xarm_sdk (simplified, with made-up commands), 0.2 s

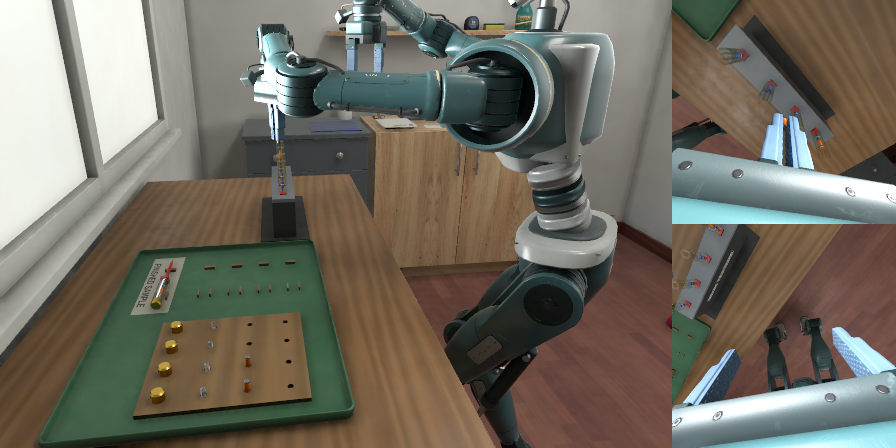R 417 -3 331, 0 0 -100, 0 -100 0, 110. L 546 177 208, -1 0 -100, 97 -26 -1, 6. Base. Camera -187 1048 442, 51 -77 -38, -84 -55 0
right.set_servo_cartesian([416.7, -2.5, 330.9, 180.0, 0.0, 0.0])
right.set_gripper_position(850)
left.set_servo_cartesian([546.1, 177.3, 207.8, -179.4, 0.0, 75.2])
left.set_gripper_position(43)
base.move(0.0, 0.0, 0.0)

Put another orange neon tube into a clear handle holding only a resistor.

right.set_servo_cartesian([416.6, -2.5, 330.9, 180.0, 0.0, 0.0])
left.set_servo_cartesian([564.1, 153.3, 203.8, -179.9, 0.0, 75.2])
left.set_gripper_position(0)
